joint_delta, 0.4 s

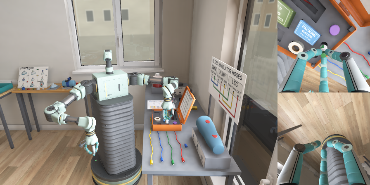R joints 70 57 -84 110 -135 101 22, 446 -303 -17, 0 0 -100, -100 -1 0, 21, tips 0 -18 147, 16 9 147, -16 10 147. L joints 84 55 -81 107 -131 117 53, 473 302 104, 0 0 -100, 76 65 0, 11, tips 0 12 147, 11 -7 146, -13 -7 147. Torso joints 290. Base. Camera 1556 -477 828, -84 41 -35, 45 89 -3

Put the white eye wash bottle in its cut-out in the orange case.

R500500500500500500500501t500500500i500500500m500500500 L487503499494497485498489t500493497i492505496m510508494 B500500500
